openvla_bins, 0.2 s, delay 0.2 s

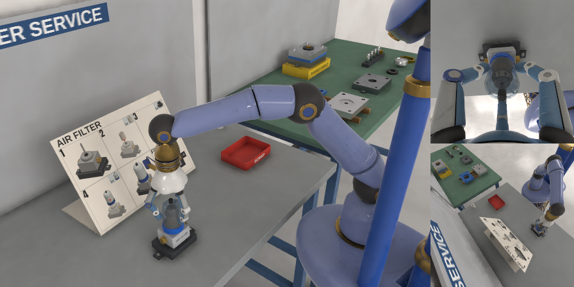R -114 183 1059, 2 85 52, 96 -15 22, 52, tips 0 -34 147, 30 17 147, -29 17 147. Base. Camera 1699, -2 -85 -52

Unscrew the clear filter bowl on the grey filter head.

128 128 128 128 128 128 60 128 139 124 115 120 121 141 121 121 128 128 128
